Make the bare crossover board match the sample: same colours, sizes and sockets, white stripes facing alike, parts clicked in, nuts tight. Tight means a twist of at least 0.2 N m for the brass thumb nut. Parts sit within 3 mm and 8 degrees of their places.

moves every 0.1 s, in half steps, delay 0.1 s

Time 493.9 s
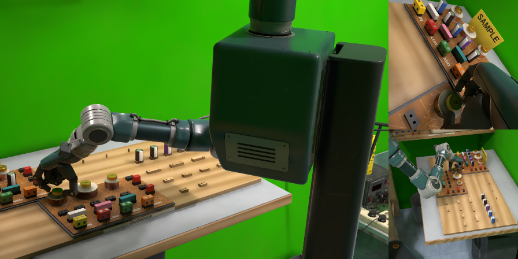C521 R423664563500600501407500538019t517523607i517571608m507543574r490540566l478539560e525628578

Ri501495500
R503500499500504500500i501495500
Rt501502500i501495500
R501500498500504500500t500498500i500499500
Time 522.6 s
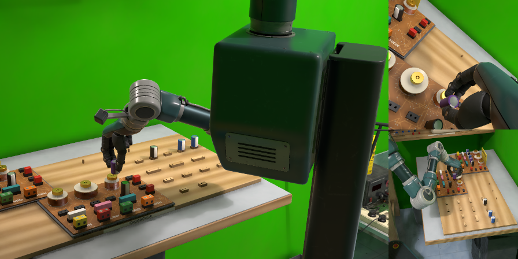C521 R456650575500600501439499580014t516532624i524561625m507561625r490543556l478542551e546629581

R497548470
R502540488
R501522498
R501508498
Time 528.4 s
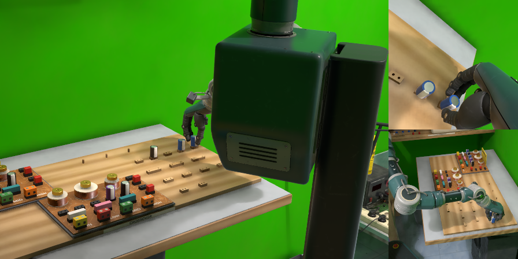C521 R506664660500600500439500579019t516530625i523564625m506564625r490541566l479539559e585599591

Rt499500500i500495500m500501500
Rt499503499i500498500m500499500
Rt500511497i499497499m500495498r500500499
R499496497t502519494i499494497m499491496r500500497l500500497
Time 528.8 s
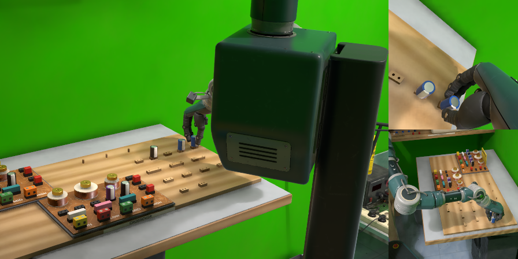C521 R506664660500600500439500579017t515530625i524561626m507563626r490541566l479539559e585599591

R499494497i499493497l501500497
R499484497m499491497r500500497
R501470496m500491497r500500497l501501498
R499448491l501500498
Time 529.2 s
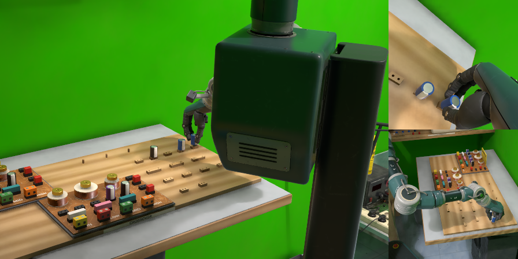C521 R506662660500600500439500579013t515533624i524560625m506562625r490541563l479539556e585598591

R492436480r500500497l500500498
R472440451r500500497l500500498
R453456417t502517495m499490496l500500498
R439476392t502518494i498493498r500501497l500501498e498504499
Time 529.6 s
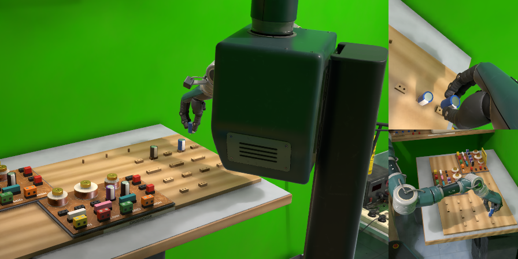C521 R502651654500600500439499579013t515533624i524560625m506562626r490541559l479540554e588596591

R433490383t502520493i498492497m500489495e488504505
R429498382t502522492i498490497m500488495l500501499e477504512
R427498382r499501499l500501499e467506519
R429500382
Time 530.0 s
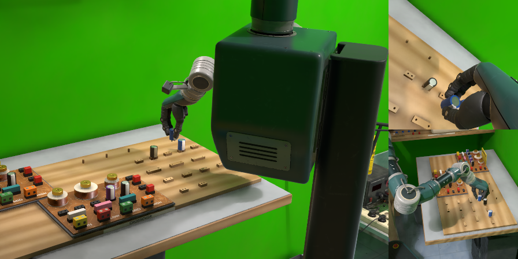C521 R488649631500600501439499579013t516533624i523560625m506562625r490541557l479541552e586598591

R433502382r500501499l500501499
R433498382
R431494381
R430494380
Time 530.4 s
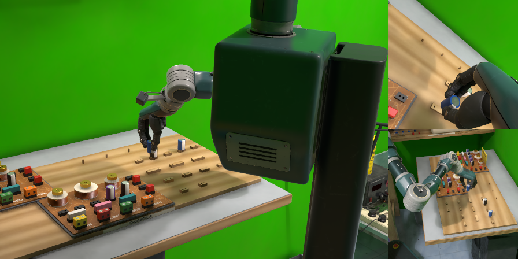C521 R474649607500600501439499580013t516533624i523560625m506562625r490542556l478542551e575602595

R428498380
R428500380
R428502380
R429502382
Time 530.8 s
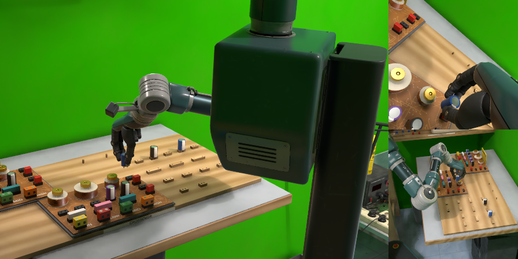C521 R459649583500600501439500579013t516533624i523559625m506562625r490542556l478542551e554619589

R433506388
R447524409
R464544436
R483550467t500520493i499492497m500489495r499501499
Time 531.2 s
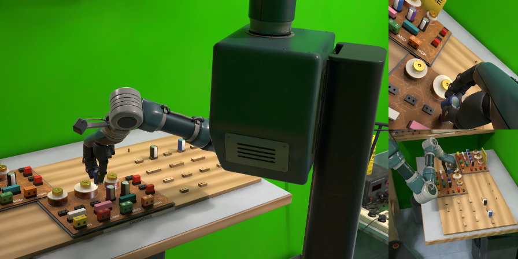C521 R447652562500600501439500579013t516533624i523559625m506562625r490542556l478542551e534631577

R497542489499498502500t500515495i499494498m500491496
R503524499t500516495m500490496
hold
R501500498
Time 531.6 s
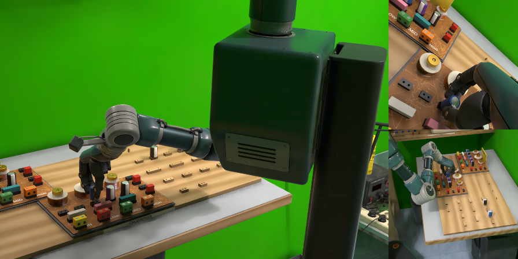C521 R445659560500600500439500579013t516532625i524559625m507562626r490543556l478542551e534633574

Re500494506
hold
hold
R504498499507500504500
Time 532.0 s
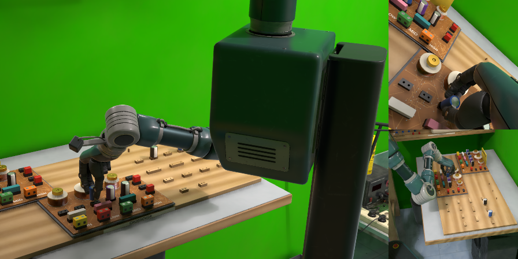C521 R445659560500600500439500579013t516532625i524559625m507562626r490543556l478542551e534633574

R506498500513500506500
R507498498511500506500
hold
hold
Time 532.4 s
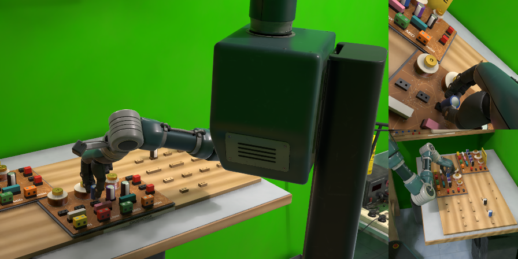C521 R446659561496600506439493579013t516532625i524559625m507562626r490543556l478542551e536633574

hold
R501502498
R501506496502498501500
R501508496
R503506499
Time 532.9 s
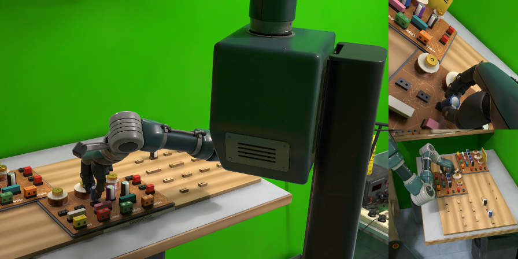C521 R446660561496600507438492578013t516532625i524559625m507562626r490543556l478542551e536633574

R502508501
R502510501
R500510500t500519493i499493497m499489495
Rt501521492i499492497m499488494
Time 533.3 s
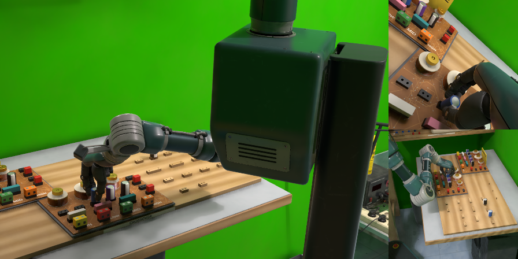C521 R446661561496600507438492578013t516532625i524559625m507562625r490543556l478542551e537633574

Rt501522492
hold
hold
R502508501
R502514501
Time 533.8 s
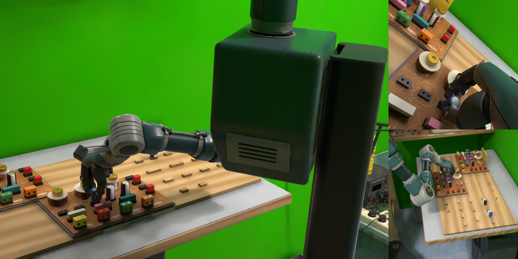C521 R446661561496600507438492578013t516532624i524558625m506562625r490543556l478542551e537633574

R502516501
R501516498
R502514501
R502514501
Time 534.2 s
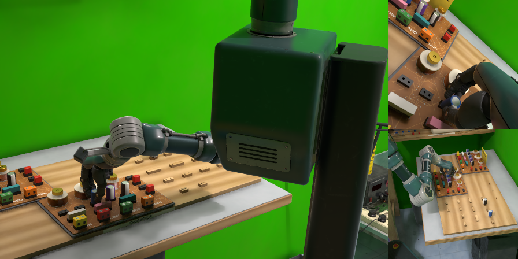C521 R446662561495600507438492578012t515532624i524558625m506562625r490543556l478542551e537633574

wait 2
R502508501t500511497i499496499m500494498
R500502500t501500500i500500501m500499500
R500498500t500499500i500501500m500501500
R501494498t500499500i500502500m500502500
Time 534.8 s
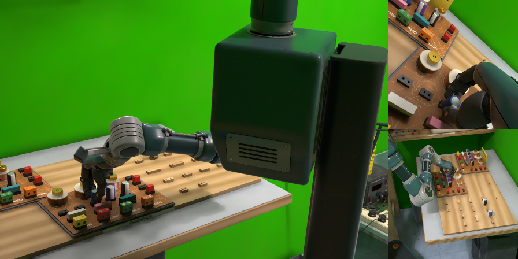C521 R446662561496600507438492578014t516531625i524559625m506562625r490543556l478542551e537633574

R501482498t499499500i500503500m500503500
R503470499t499498500i500503500m500503500
R508456513t499494499i500508500m500506500r500498504l500499503
R517452533t499493499r500499504e508476532
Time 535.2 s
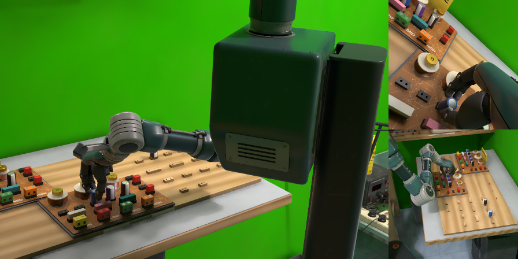C521 R446659561496600507438492578020t516528625i524562625m506565625r490543556l478542551e536633574

R529464566498500499500t500496499i500506500r500498507l501498506e535464549
R537484592t500499500r500500504l500499503e560454555
R544496609497502497500r500500504l500500503e576444558
R547498614i499501500r500500502l500500502
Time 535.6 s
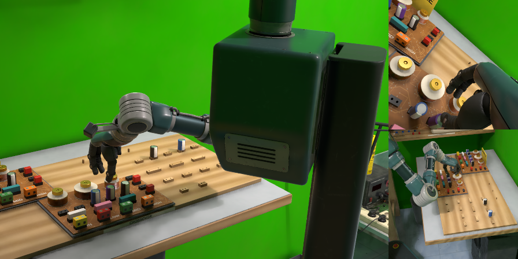C521 R451653573496600506438493578031t515523624i524569625m506570625r490541562l478540556e543627583

R546498616498500499500r500500502
R545500614496500499500r500500502
R548498612l501500501
R550498611498502499500r500499501
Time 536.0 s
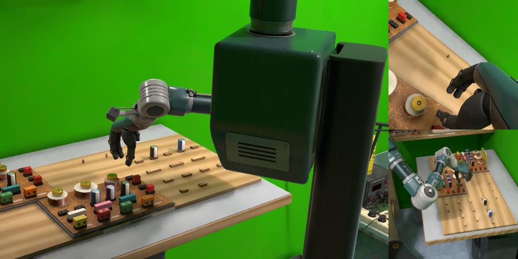C521 R461653597498600504438496579031t515523624i523570625m506570625r490541565l478540558e559613593

R550496611499502497500
R548498610497500497500r500499501l500499501e544420527
R543502607e533430521
R539512599498500499500e521450513
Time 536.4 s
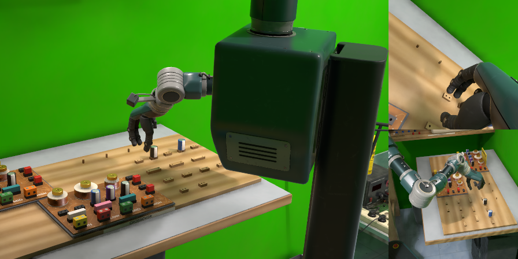C521 R470653621500600501439499579031t515523624i523570625m506570625r490540566l479540559e569598599

R529534573e510488501
R517550544
R508550515
R504536501
